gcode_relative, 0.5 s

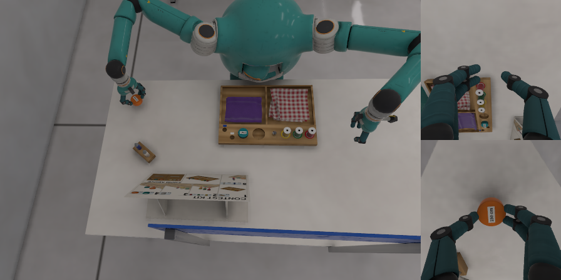R 243 -573 55, 0 0 -100, -71 70 0, 42, tips 0 -30 145, 12 30 147, -12 28 146. L 450 341 174, 0 0 -100, 100 -8 0, 36, tips 0 27 146, 12 -26 147, -12 -27 146. Base. Camera 884 -85 1216, -35 -10 -93, -5 99 -9

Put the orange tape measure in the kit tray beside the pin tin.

T1 G91 G1 X22.9 Y74.6 Z33.0 A0.3 B0.1 C5.4 S27.2
T2 G91 G1 X0.0 Y0.0 Z0.0 A0.0 B0.0 C0.0 S36.5
